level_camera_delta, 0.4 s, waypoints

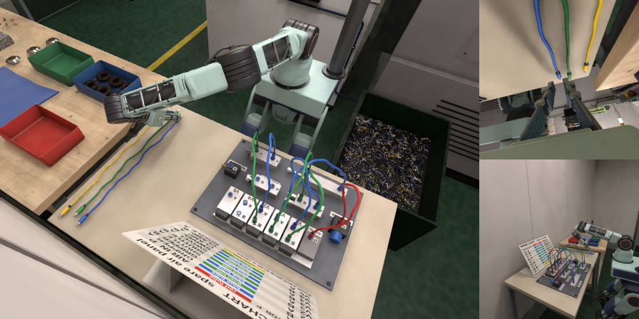R -219 738 709, 33 71 62, -88 0 47, 22. Base. Camera 1651, 3 82 57, 100 -4 0

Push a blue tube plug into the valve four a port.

R505528514498503501500 B500500500
